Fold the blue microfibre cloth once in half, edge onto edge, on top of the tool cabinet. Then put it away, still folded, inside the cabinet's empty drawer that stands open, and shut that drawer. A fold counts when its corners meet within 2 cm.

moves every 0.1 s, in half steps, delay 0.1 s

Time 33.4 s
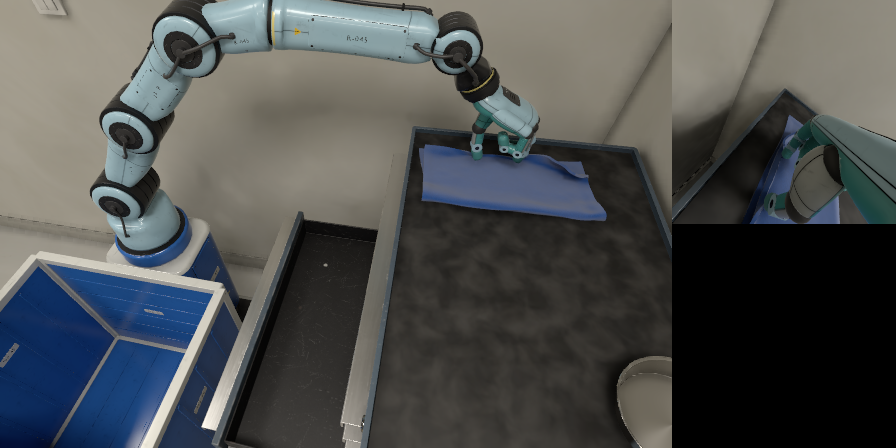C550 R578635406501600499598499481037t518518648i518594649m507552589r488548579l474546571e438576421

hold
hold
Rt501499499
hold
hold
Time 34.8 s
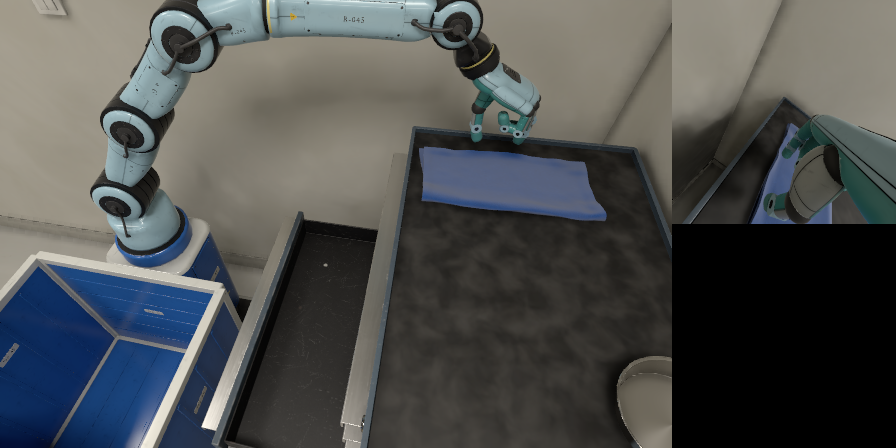C550 R573624410502600499598498481038t518517648i518594649m507552589r488548579l474546571e434573423

R376460466
R370466465
R372466464
R383468467
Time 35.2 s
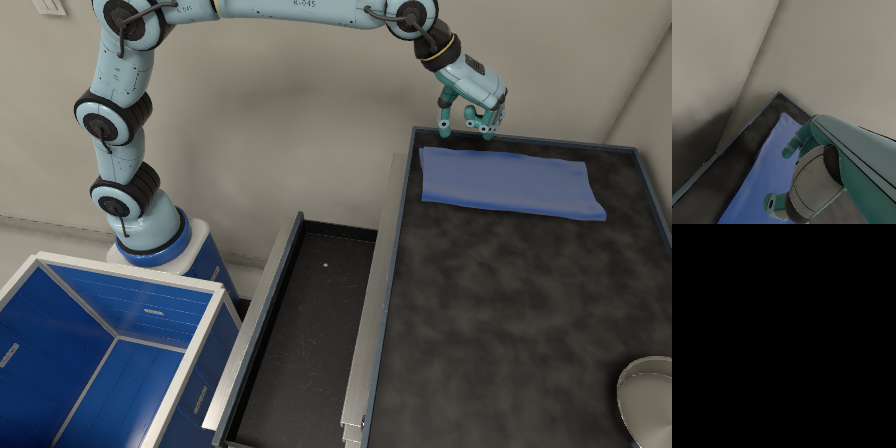C550 R554618405502600499598498481038t518517648i518594649m507552589r488548579l474546571e414562423

R397472471
R418478477
R437482482e445474503
R462490489
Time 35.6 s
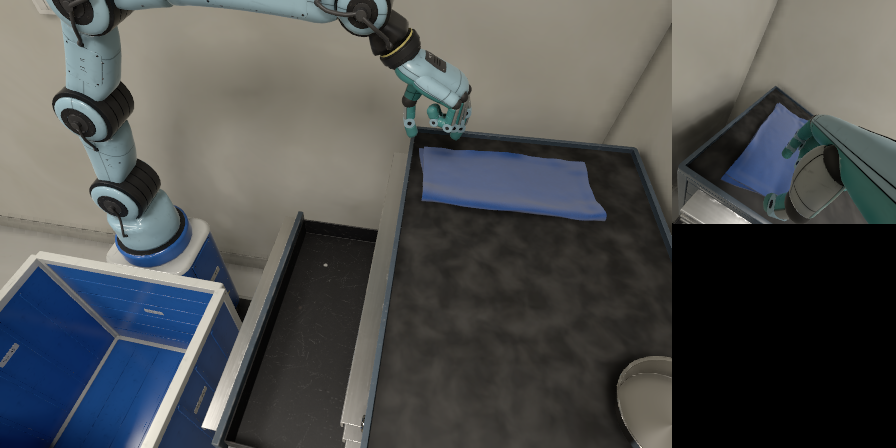C550 R538614400502600500598498481038t518517648i518594649m507552589r488548579l474546571e401557423

hold
hold
hold
hold
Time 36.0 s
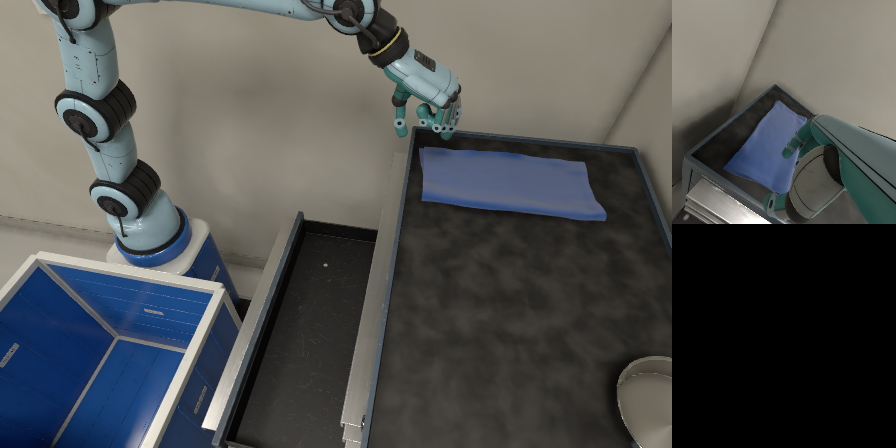C550 R537614400501600500598498481038t518517648i518594649m507552589r488548579l474546571e399555423

hold
R512512498
R525528495
R545552491
R558566488
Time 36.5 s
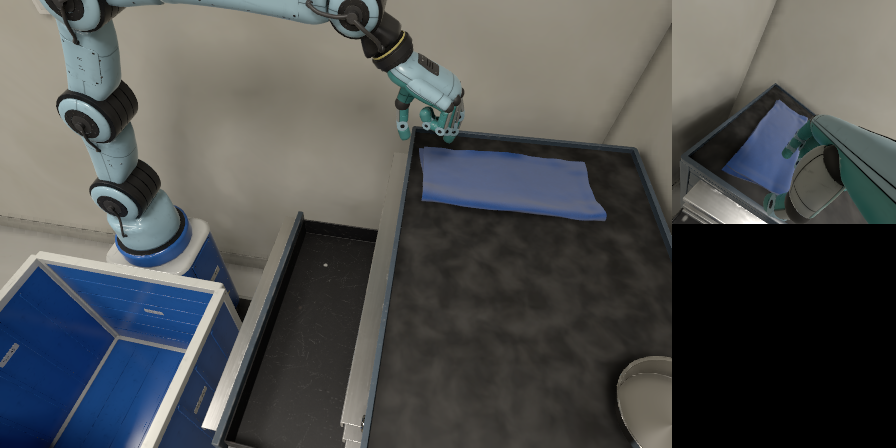C550 R540617399501600499598499481038t518517648i518594649m507552589r488548579l474546571e402556423

R564576487
R562576488
R548568492
R533560493
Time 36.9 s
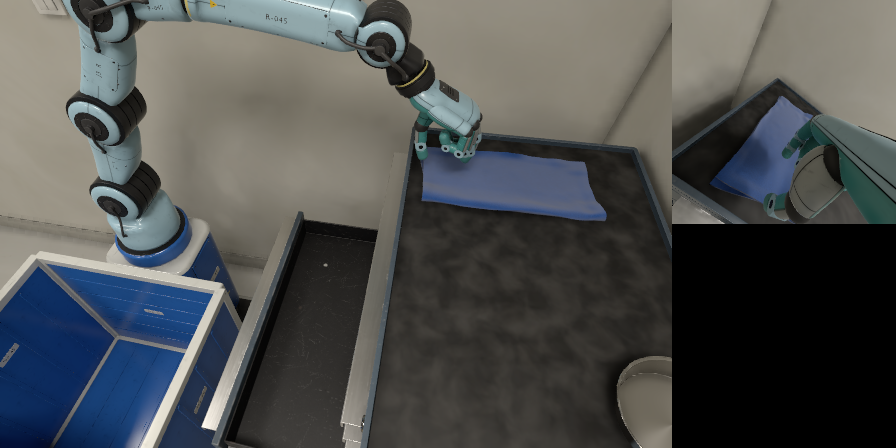C550 R550630397501600500598499481038t518517648i518594649m507552589r488548579l474546571e412561421

R516552496
R508544498
R502532499
hold
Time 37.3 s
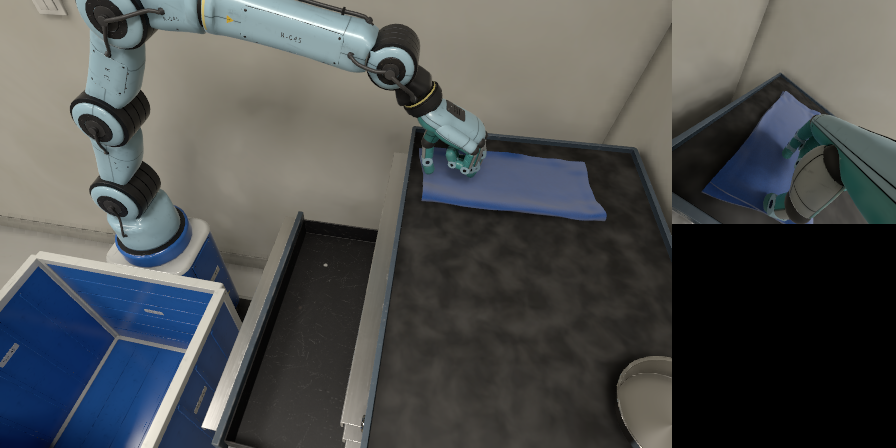C550 R552636397501600500598499481038t518517648i518594649m507552589r488548579l474546571e415562420

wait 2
R500506500t500501500
hold
Rt500502500i500498500
Rt500505500i500495500
hold
Ri500495500
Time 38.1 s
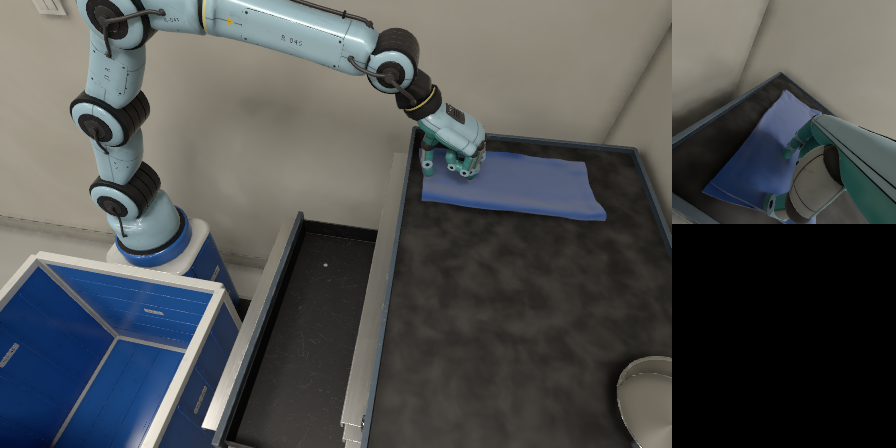C550 R552636397501600500598499481035t518518648i518591649m507552589r488548579l474546571e415562420

Rt500504500i500495500
Rt500504500i500495500
Rt500505500i500495500
Rt500505500i500495500
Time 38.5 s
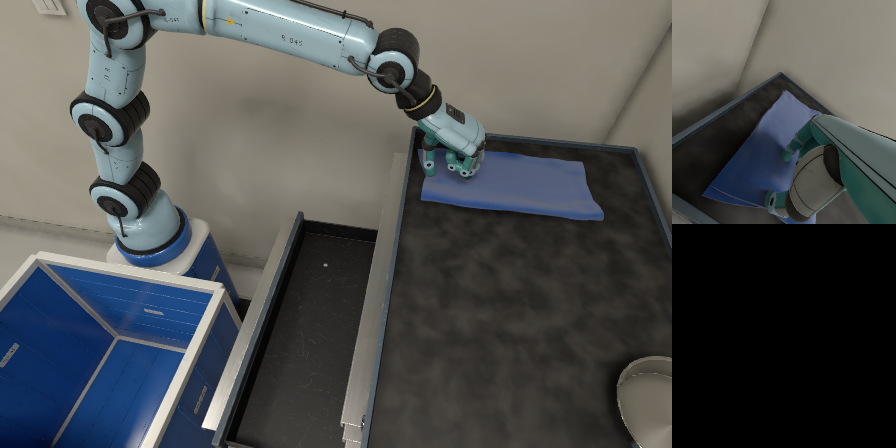C550 R552636397501600499598499481030t518521648i518587649m508552589r488548579l474546571e415562420

Rt500505500i500494500
Rt500505500i500494500
Rt500506500i500494500
Rt500506500i500493500
